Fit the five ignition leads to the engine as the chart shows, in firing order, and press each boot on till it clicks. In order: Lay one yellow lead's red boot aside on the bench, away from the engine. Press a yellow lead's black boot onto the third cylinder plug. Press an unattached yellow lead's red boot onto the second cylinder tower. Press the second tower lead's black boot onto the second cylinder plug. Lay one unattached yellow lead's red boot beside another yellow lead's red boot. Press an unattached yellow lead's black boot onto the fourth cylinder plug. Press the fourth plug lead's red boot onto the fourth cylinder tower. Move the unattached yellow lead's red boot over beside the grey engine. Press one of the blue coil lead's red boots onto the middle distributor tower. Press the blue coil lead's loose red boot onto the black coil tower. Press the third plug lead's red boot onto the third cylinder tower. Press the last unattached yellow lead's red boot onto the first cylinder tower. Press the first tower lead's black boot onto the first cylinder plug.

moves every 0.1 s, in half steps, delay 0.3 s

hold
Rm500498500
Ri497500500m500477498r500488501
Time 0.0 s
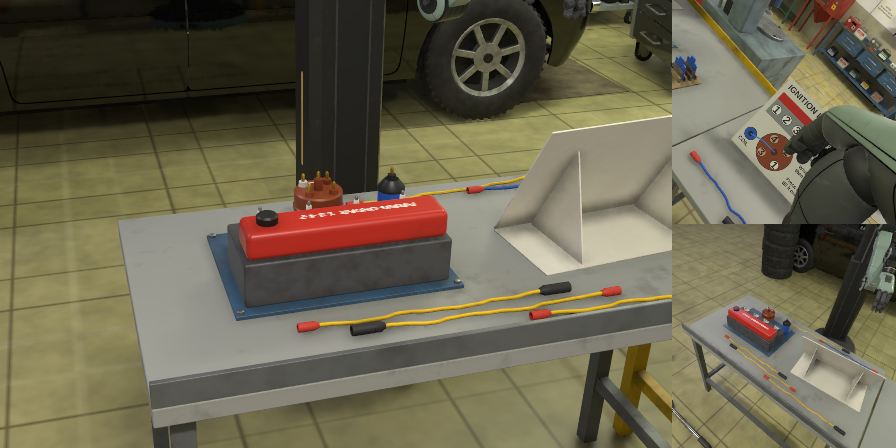C528 R619623738500600500559500419115t519487648i527625649m505626650r484626645e566636798

Ri495500500m501448482r500451492
Ri493500499m502435455r502429465
Rm502451449r503438437
Rm502478463r503470443
hold
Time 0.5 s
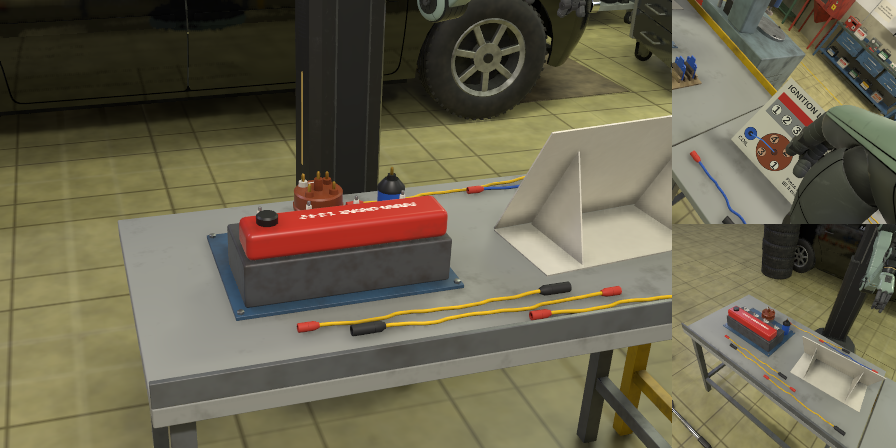C528 R619623738500600500559500419100t519487648i524625649m506588641r483594644e566636798

Rm501498492r500500491
Rm500500494r500500498
B500500498
B500500493
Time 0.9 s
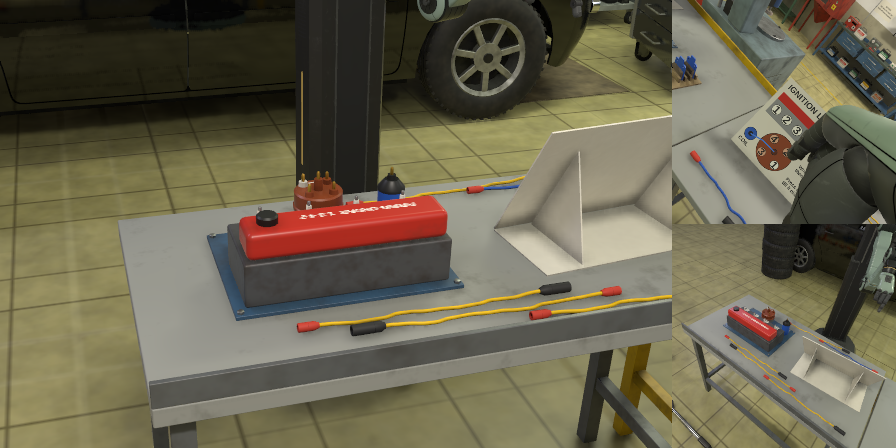C528 R619623738500600500559500419080t520487647i520621650m508553595r486548581e566636798

B500500486
B500500478
R498500498 B500500472
B500500465
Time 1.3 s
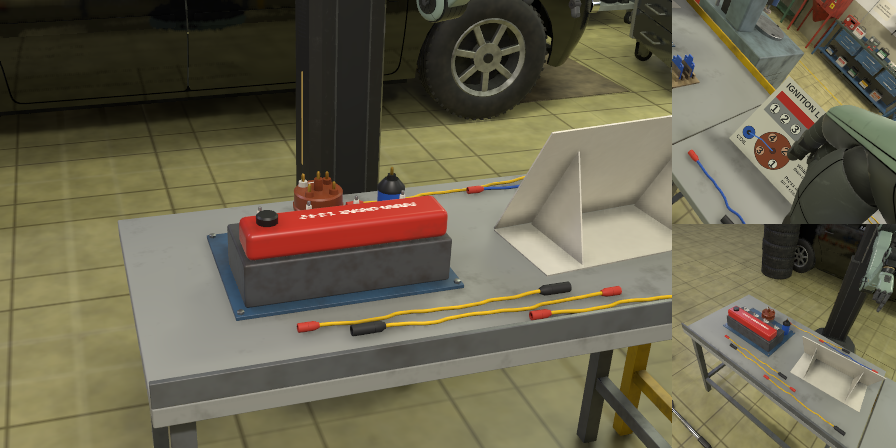C528 R618623737500600500558500418081t520487647i520621650m508553590r486548580e566636798

B500500460
B500500454
B500500449
R498500498 B500500445
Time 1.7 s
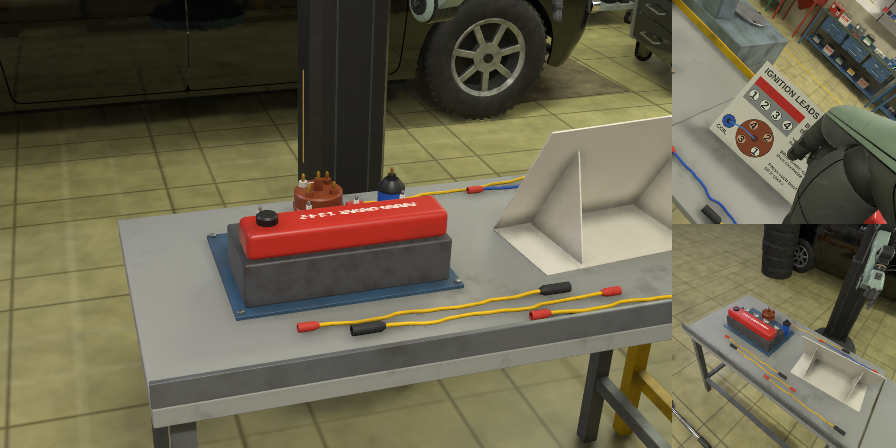C528 R606623729500600500550500413081t520487647i520621650m508553590r486548580e561636794

B500500441
B500500438
B500500435
B500500433
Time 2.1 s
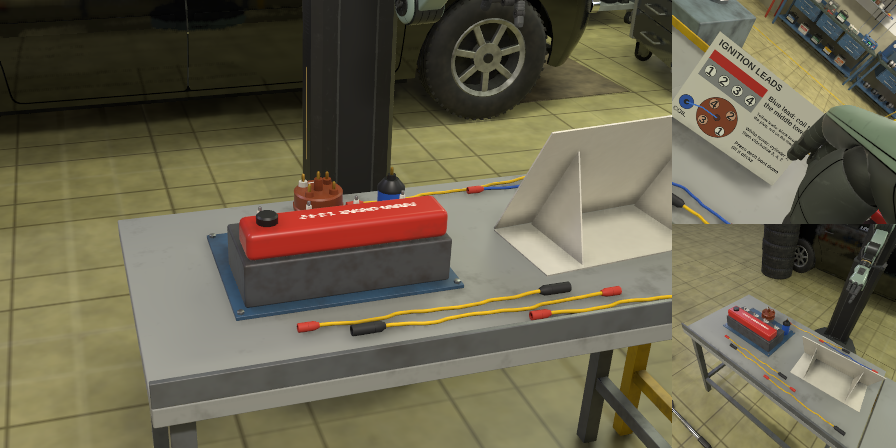C528 R585623717500600500535500406081t520487647i520621650m508553590r486548580e551636789

B500500432
B500500432
B500500433
B500500435
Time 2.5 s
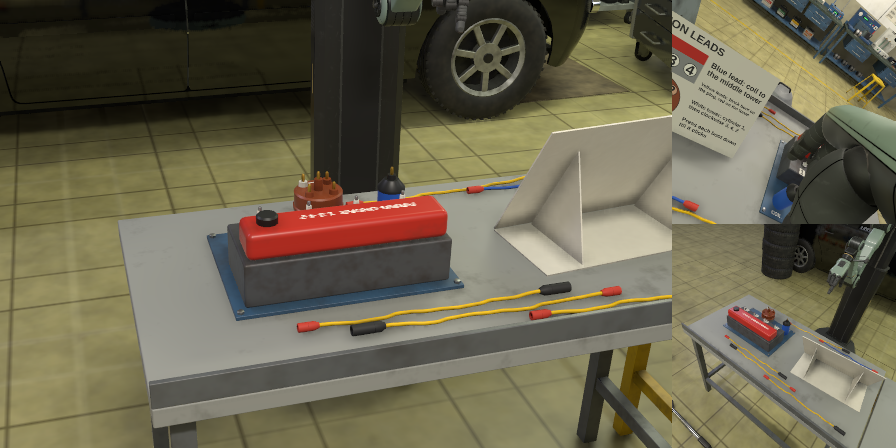C528 R557623707500600500516500401081t520487647i520621650m508553590r486548580e538636785

B500500437
B500500439
B500500442
B500500447
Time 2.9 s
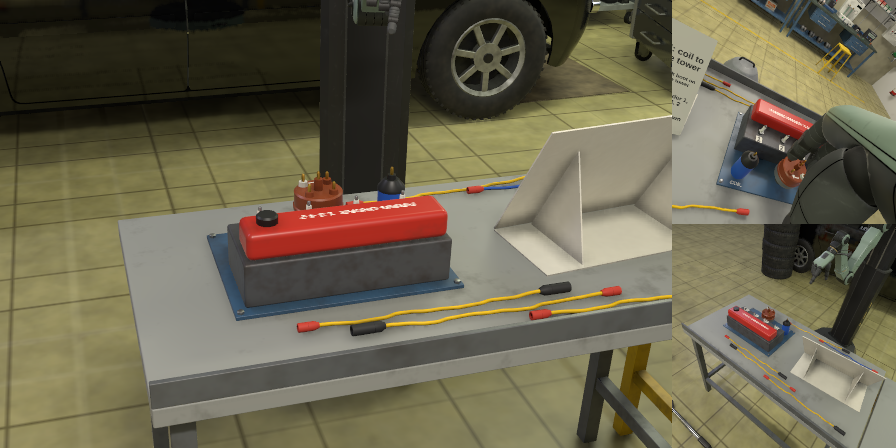C528 R526623703500600500495500400081t520487647i520621650m508553590r486548580e524636783

B500500452
B500500456
R502500500 B500500462
B500500469
